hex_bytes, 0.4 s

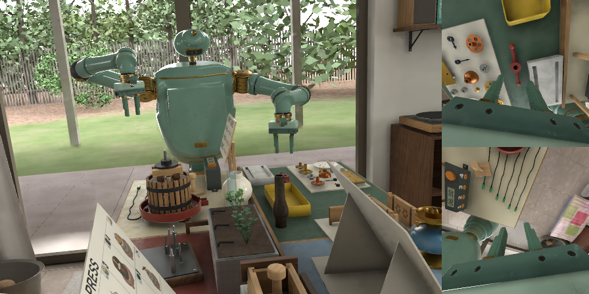R -367 198 1597, -1 100 1, -78 0 -62, 36. L 230 393 1591, 0 100 0, -94 0 34, 48. Base. Camera 1332, -2 22 98, 100 7 0

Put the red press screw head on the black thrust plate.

800800800800800800ACC7F3807A1E8008008008F6800800800
